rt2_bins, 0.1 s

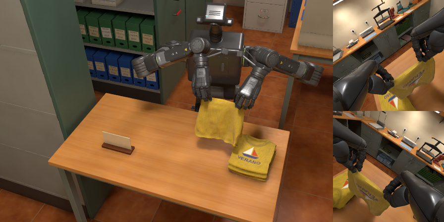R 492 24 314, 0 20 -98, 100 -1 -1, 0, tips 15 39 124, 22 49 125, 5 50 126, -11 43 119, -28 49 109. L 517 155 314, -7 -19 -98, -94 35 0, 0, tips 18 -40 124, 23 -54 127, 6 -53 125, -13 -47 122, -27 -49 109. Base. Camera 1717 157 1260, -75 -20 -64, -22 98 -5

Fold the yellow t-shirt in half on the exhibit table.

0 124 136 129 128 128 128 255 128 128 128 128 128 128 128 128 128 128 128 128 128 128 128 124 135 128 128 128 128 255 128 128 128 128 128 128 128 128 128 128 128 128 128 128 128 128 128 128
